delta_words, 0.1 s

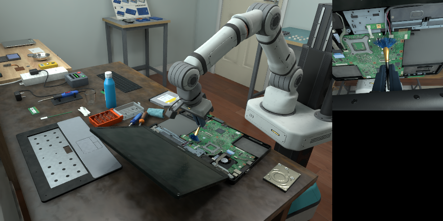R 129 463 748, 33 88 33, -71 0 71, 6. Base. Camera 546, 1 49 87, 100 -2 0

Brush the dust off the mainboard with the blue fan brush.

R right 3 down 6 away 4 tipaway 3 tipright 3 close 6
